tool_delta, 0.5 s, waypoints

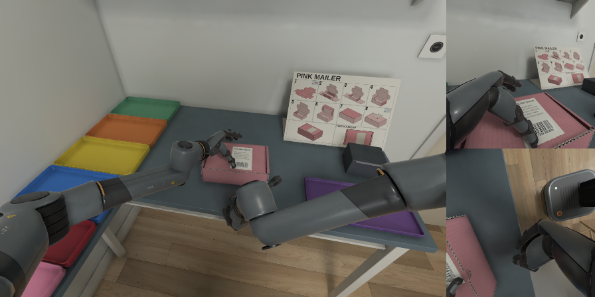R 29 568 386, -41 48 78, 22 88 -42, 10, tips 17 33 124, 25 60 125, 6 60 125, -14 61 121. L 45 514 578, 71 69 15, -13 34 -93, 96, tips 16 16 119, 29 -105 124, 6 -105 125, -18 -105 121. Base. Head 9 41. Camera 1397, 0 66 75, 100 0 0

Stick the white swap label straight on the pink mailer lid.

R500500500500500500501t500500500i500499499m500500500r500500499 L500528490500500500499t498499500i500500500m500500500r500500500 B500500500 E500500
